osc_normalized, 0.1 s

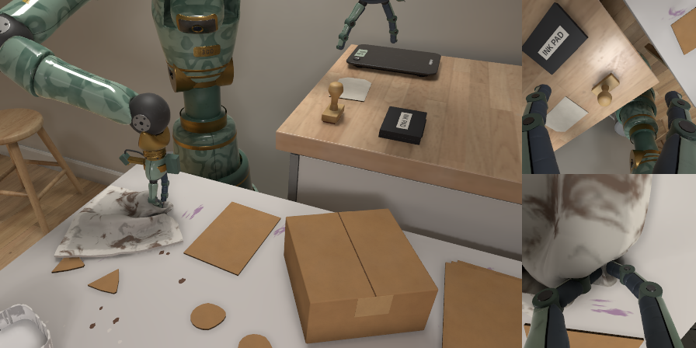R 347 -168 13, 0 0 -100, -84 54 0, 1, tips 0 -10 94, 0 2 97. L 409 181 284, 0 0 -100, 0 -100 0, 83, tips 0 50 96, 0 -49 97. Camera 972 -226 477, -77 31 -56, 37 93 1

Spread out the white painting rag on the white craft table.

[0.015, 0.042, 0.048, -0.002, -0.002, -0.167, 1.00, 0.000, 0.000, 0.000, 0.000, 0.000, 0.000, 0.000, 0.000, 0.000, 0.000, 0.000, 0.000, -1.00, 0.000, 0.000, 0.000, 0.000, 0.000, 0.000]
